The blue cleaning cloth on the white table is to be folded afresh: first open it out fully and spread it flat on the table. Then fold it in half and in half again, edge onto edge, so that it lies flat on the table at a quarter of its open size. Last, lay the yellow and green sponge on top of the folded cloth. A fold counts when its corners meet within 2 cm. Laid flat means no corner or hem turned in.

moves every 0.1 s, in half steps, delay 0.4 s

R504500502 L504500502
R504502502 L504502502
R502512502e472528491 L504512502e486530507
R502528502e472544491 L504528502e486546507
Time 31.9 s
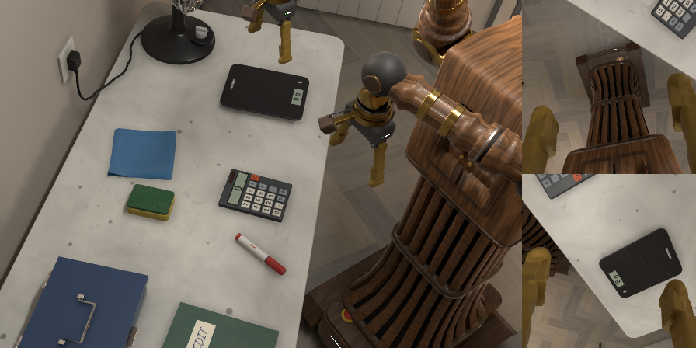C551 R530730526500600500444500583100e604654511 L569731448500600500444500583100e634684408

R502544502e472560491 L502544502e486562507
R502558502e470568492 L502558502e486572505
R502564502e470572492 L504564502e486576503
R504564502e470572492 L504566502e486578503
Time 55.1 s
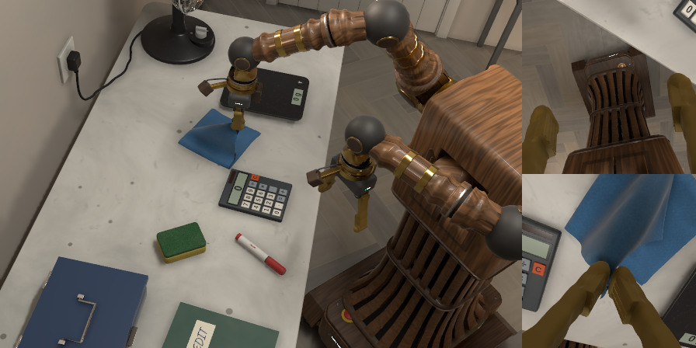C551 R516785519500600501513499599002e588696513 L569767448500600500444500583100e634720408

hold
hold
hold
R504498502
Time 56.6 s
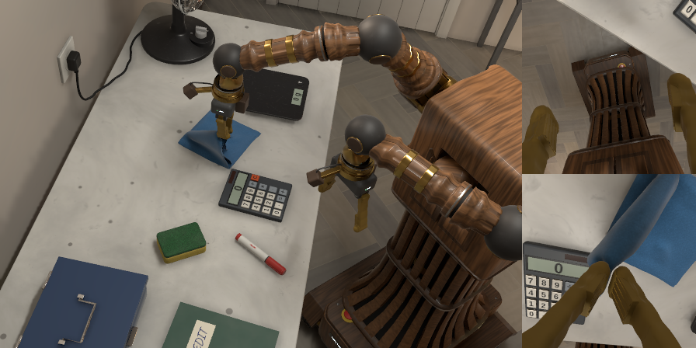C551 R505782501500600501542499591002e581706504 L569767448500600500444500583100e634720408

R471590447498542502500
R482578465498534502500
R489562479498528502500
R497540488
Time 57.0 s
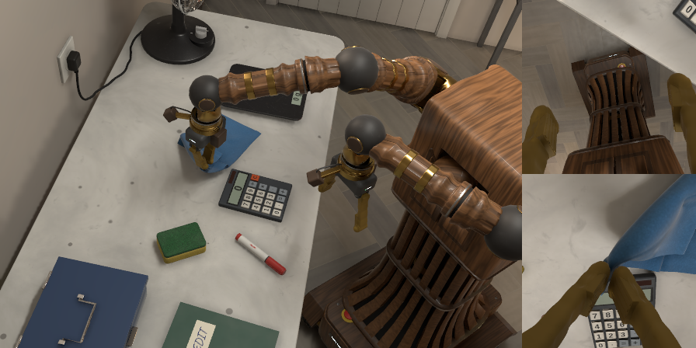C551 R496794486501600501567499575002e572722498 L569767448500600500444500583100e634720408

hold
hold
hold
hold
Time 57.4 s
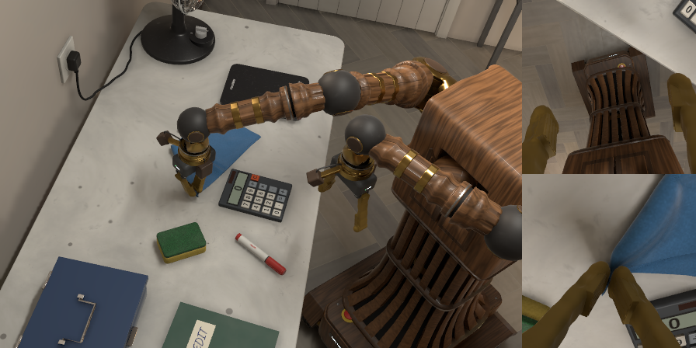C551 R493804481501600501578499563002e568731496 L569767448500600500444500583100e634720408

hold
hold
hold
hold
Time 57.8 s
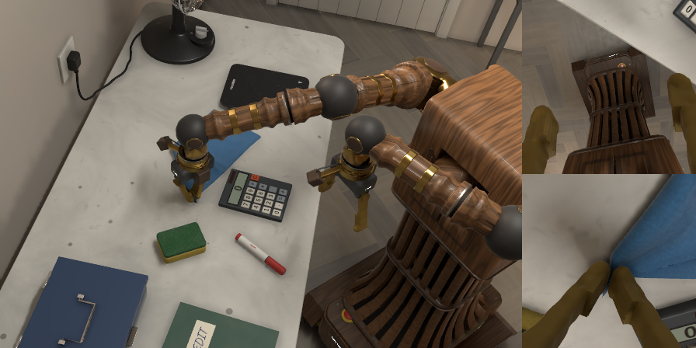C551 R492806480500600500579500561002e567732496 L569767448500600500444500583100e634720408

R506498504500500500540
R506498504500500500540
R506498504500500500540
R506498504500500500536
hold
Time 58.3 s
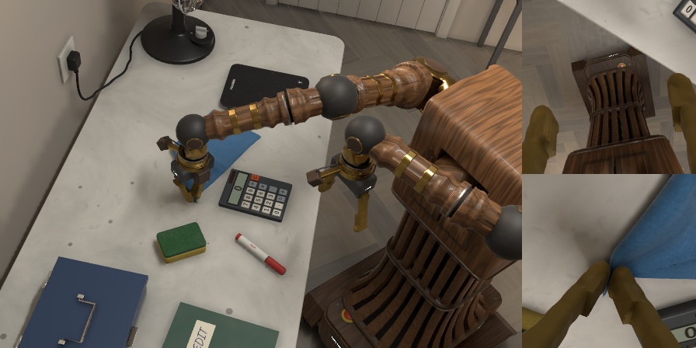C551 R492806480500600500579500561002e567732496 L569767448500600500444500583100e634720408

hold
R508494502
R508472502
R508448504498498500496
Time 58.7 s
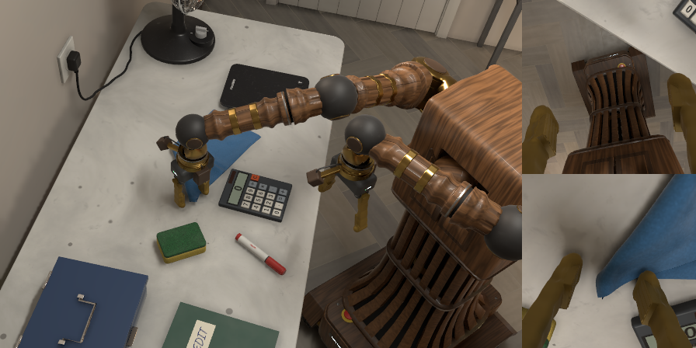C551 R492806480500600501579499561055e567732496 L569767448500600500444500583100e634720408

R511436513498488500500e489506513
R515440525498472500490e493500512
R520456537500452500500
R524470545500434500493
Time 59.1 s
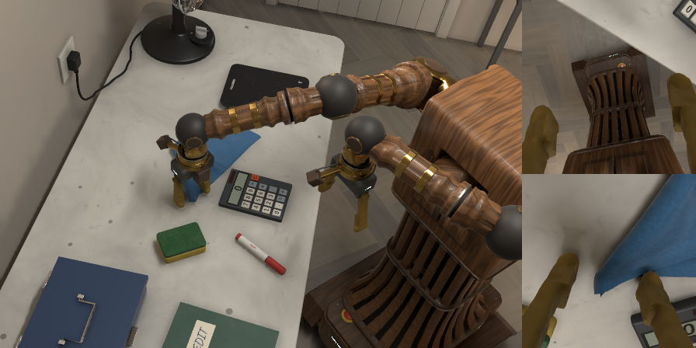C551 R492803480500600501579499562055e568731497 L569767448500600500444500583100e634720408

R525482553500422500500
R527488557500418500493
R527490559500416500500
R527490559500416500493
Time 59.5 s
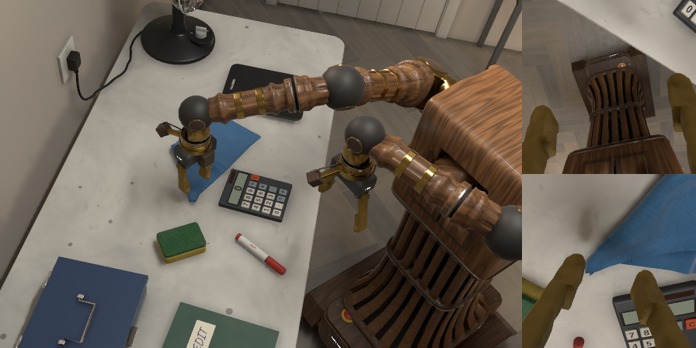C551 R495794486500600500559500581038e571724498 L569767448500600500444500583100e634720408

R527490559500416500500
R525492555500420500500
R520494541500442500500
R513496523500466500500
